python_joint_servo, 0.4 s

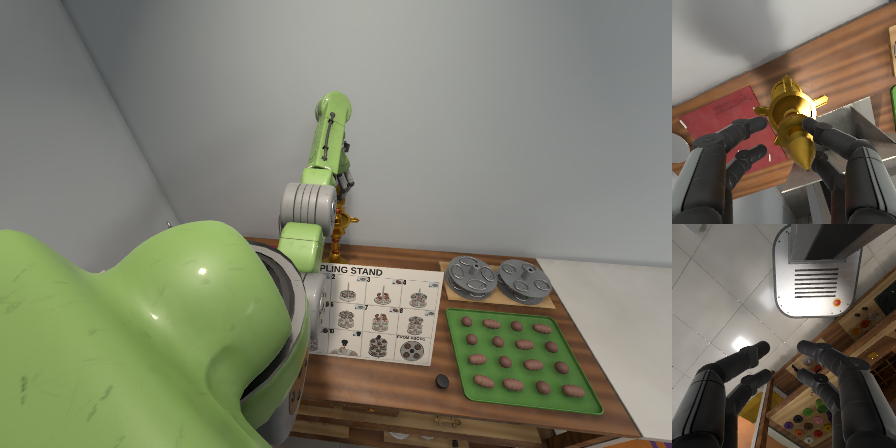R joints -10 -51 19 118 147 104 67, 191 -176 808, 0 0 -100, 0 100 0, 29, tips 18 -23 147, 18 23 146, -18 23 146, -18 -23 147. L joints 42 51 48 13 58 -146 126, 515 592 1167, 0 0 -100, 33 -94 0, 38, tips 18 27 146, 18 -26 146, -18 -27 146, -18 22 146. Torso joints 797. Base. Head 50 42. Camera 82 66 1651, 48 57 -67, 77 -64 0
right.servo_j([-0.176, -0.890, 0.332, 2.061, 2.573, 1.816, 1.177])
right.gripper.move(0.029)
right.move_thumb(0.018, -0.023, 0.147)
right.move_index(0.018, 0.023, 0.146)
right.move_middle(-0.018, 0.023, 0.146)
right.move_ring(-0.018, -0.023, 0.147)
left.servo_j([0.733, 0.887, 0.843, 0.221, 1.021, -2.550, 2.199])
left.gripper.move(0.038)
left.move_thumb(0.018, 0.027, 0.146)
left.move_index(0.018, -0.026, 0.146)
left.move_middle(-0.018, -0.027, 0.146)
left.move_ring(-0.018, 0.022, 0.146)
torso.move(0.797)
base.move(0.000, 0.000, 0.000)
head.move(0.871, 0.733)

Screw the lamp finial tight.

right.servo_j([-0.180, -0.888, 0.327, 2.057, 2.577, 1.807, 1.185])
left.servo_j([0.733, 0.883, 0.858, 0.199, 1.001, -2.521, 2.564])
left.move_thumb(0.018, 0.028, 0.146)
left.move_index(0.018, -0.027, 0.147)
left.move_middle(-0.018, -0.028, 0.147)
left.move_ring(-0.018, 0.027, 0.147)
torso.move(0.800)
base.move(0.000, 0.000, -0.001)
